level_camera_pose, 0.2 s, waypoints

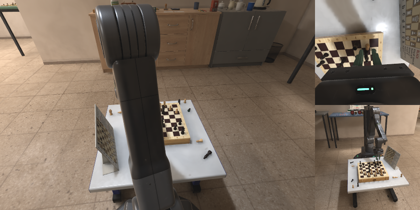R -77 566 552, -1 100 0, -100 -1 -9, 25. Base. Camera 1075, 0 61 79, 100 0 0
R481641388499600500400499491025 B500500500

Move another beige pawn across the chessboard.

R481644388500600500400500491025
